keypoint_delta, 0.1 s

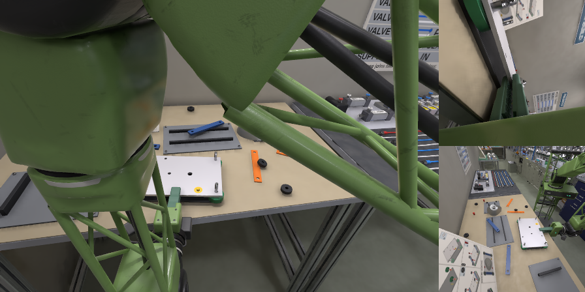R -83 420 391, -3 -1 100, 0 -100 -1, 5. Base. Camera 446, 3 58 81, 100 -6 0

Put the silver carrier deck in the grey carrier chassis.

R500500500500492500500503500 B500500500
